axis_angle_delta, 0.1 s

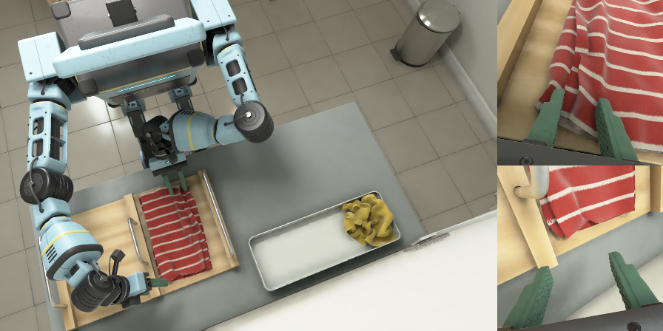R 706 -160 98, 10 50 -86, -1 87 50, 60. L 431 -20 29, 75 1 -66, 0 -100 0, 34. Base. Camera 828 28 1205, -32 16 -94, 35 94 4

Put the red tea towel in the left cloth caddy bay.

right position: 0.0 0.0 0.0
left position: -0.1 0.4 -0.3; rotation: 0.07 0.99 0.14 1.0; gripper: 3.9
base: 0.0 0.0 0.0
